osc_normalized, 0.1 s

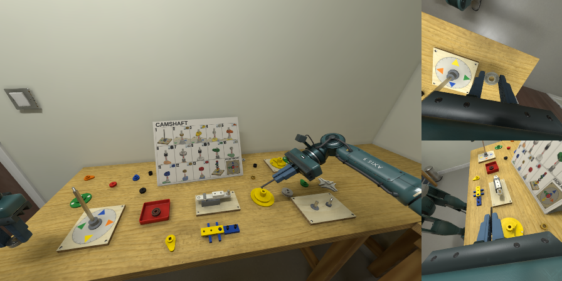R 500 -242 964, -12 81 -58, 99 14 -1, 4. L 328 491 930, 0 1 -100, -25 97 1, 31. Base. Camera 121 -1 1311, 89 -1 -46, -1 -100 0

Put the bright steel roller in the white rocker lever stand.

[0.000, 0.000, 0.000, 0.000, 0.000, 0.000, 0.99, -0.031, -0.111, 0.008, -0.005, 0.000, 0.039, 0.57, 0.000, 0.000, 0.000]
